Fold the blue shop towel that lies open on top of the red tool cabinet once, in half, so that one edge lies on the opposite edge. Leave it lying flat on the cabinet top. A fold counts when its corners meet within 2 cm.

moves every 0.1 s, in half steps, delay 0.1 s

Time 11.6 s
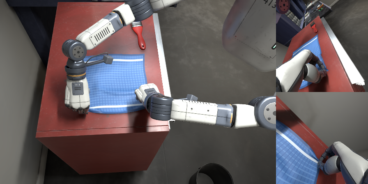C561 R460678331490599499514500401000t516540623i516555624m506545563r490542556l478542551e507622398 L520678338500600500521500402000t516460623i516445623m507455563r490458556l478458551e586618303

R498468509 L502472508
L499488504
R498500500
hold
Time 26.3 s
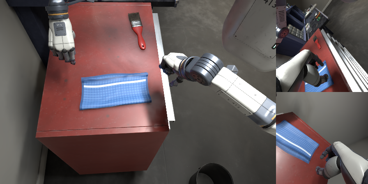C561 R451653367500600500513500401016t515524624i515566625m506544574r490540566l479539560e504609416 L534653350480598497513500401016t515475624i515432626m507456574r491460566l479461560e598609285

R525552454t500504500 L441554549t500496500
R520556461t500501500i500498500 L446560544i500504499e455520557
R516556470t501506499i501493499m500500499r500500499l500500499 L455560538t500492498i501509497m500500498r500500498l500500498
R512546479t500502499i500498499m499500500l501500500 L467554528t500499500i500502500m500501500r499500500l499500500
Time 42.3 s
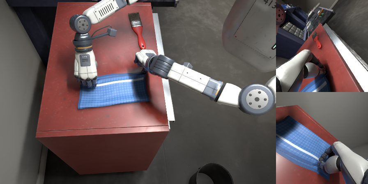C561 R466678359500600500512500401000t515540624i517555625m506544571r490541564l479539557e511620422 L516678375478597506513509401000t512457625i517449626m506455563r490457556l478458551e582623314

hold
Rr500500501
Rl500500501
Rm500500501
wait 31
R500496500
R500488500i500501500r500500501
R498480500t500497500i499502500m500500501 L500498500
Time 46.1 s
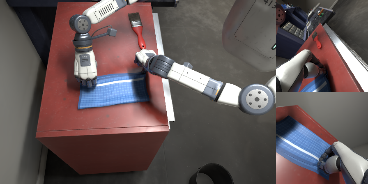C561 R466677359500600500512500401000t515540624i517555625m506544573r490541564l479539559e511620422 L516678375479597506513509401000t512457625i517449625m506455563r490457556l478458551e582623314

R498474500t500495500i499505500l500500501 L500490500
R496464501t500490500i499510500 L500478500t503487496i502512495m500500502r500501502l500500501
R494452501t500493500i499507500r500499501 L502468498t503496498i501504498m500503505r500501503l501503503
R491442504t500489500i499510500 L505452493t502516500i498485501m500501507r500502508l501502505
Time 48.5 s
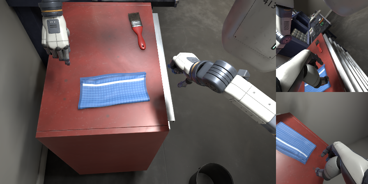C561 R447648366500600499513499401025t515520624i515574625m506544574r490540566l478539559e502607410 L542649348479597507513510401024t515481624i515426626m506457574r490460566l479461559e605611281

hold
hold
hold
hold
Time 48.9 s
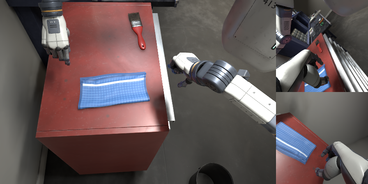C561 R447648366500600499513499401025t515520624i515574625m506544574r490540566l478539559e502607410 L542649348479597507513510401024t515481624i515426626m506457574r490460566l479461559e605611281

done
